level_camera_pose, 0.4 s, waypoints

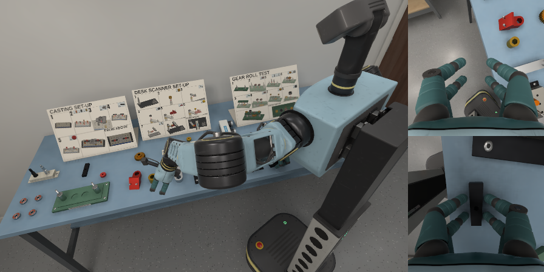R 296 875 736, 0 100 0, -31 0 95, 27, tips 19 -22 131, 19 21 131, -19 21 131, -19 -21 131. L -234 689 500, -47 88 5, 11 0 99, 34, tips 19 25 131, 19 -25 131, -19 -25 131, -19 25 131. Base. Camera 1740, -6 67 74, 100 9 0
R574719434500600500469500595027t500500500i500500500m500500500r500500500 L442672375453588505511500599034t500500500i500500500m500500500r500500500 B500500500

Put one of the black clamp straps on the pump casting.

R574719434500600500469500595003t500511497i500486496m500488496r500514496 Lr500499500
